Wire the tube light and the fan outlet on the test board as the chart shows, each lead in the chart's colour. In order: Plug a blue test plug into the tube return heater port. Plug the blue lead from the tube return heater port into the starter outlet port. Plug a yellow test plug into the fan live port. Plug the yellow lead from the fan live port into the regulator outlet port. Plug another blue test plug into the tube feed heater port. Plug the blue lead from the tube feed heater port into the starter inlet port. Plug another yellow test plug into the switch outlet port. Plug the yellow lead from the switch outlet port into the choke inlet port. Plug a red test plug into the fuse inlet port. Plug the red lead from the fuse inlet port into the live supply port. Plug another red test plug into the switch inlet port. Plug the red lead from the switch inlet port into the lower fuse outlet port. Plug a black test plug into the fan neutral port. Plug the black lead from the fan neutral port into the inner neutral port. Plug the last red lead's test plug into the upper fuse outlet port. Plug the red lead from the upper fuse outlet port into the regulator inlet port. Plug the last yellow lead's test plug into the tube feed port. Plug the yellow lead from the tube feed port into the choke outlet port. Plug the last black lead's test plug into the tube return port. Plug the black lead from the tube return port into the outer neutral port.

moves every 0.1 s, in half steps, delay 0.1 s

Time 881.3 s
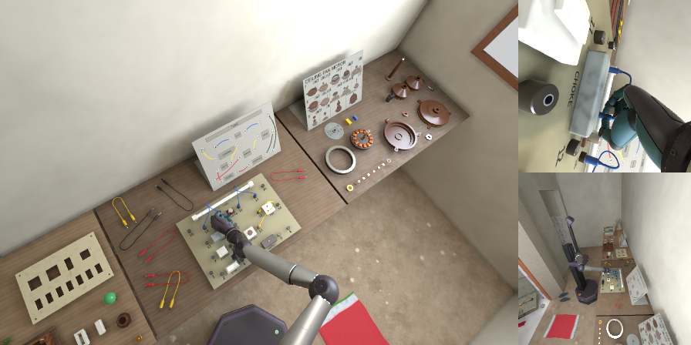C566 R480819336507556583401497510000t514535606i519555608m507545563r490543556l478542550e570744253

hold
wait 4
R501500497
R502500495
hold
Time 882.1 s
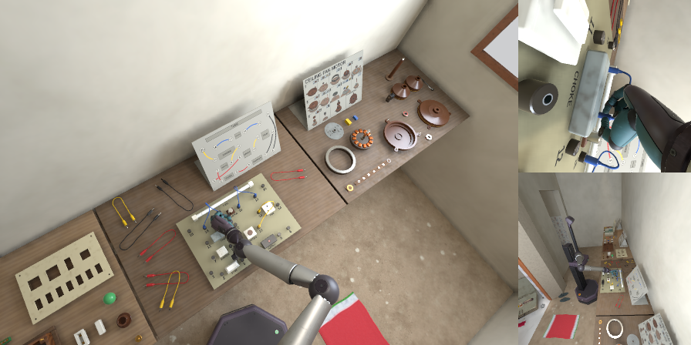C566 R480818336507556583401497510000t515535606i519555608m507545563r490543556l478542550e571744253

R502502495t505518489i504483488
R501504497t505520488i504481487
R501506497
R502508499
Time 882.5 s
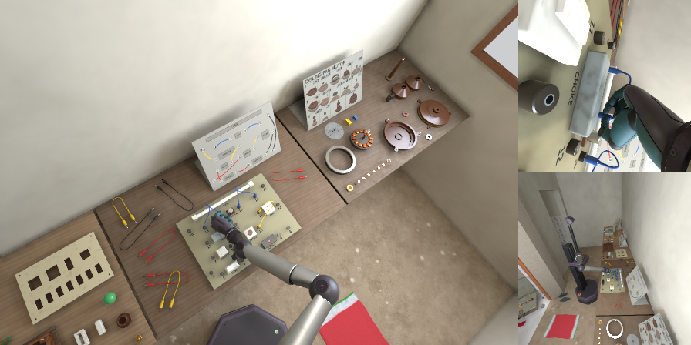C566 R480818335507556583401497510000t515535606i519555608m507545563r490543556l478542550e571744253

R501510497
R501512497
R501514497
R501514497
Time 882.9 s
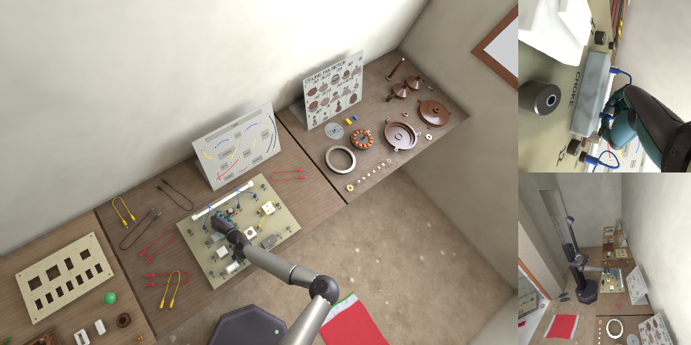C566 R480819335507556583401497510000t515536606i519555608m507545563r490543556l478542550e571745253

R502514499
hold
hold
hold
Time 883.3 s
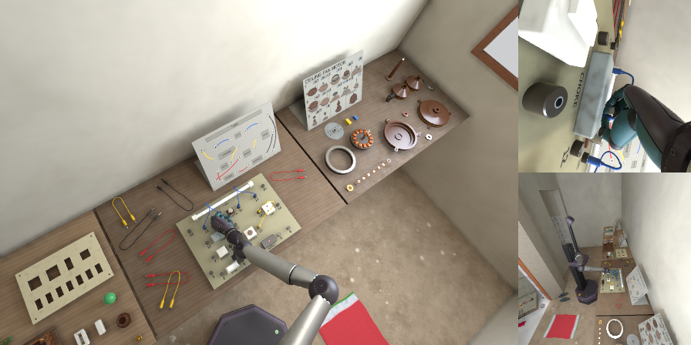C566 R480820335507556583401497510000t515536606i519555608m507545563r490543556l478542550e571745253

R501504497t505518489i504483488m500500501l500500501
R502500499t504510495i502492494m500499504r500499504l500500503
R502498499t503500499i500503498m499499506r500497508l501498506
R501496497t503495501i499508499m499498508r500498506l501498505
R501494493t502494502i498509500m500499508
R499490487t501494502i498507501m500500503r500500502l500500502
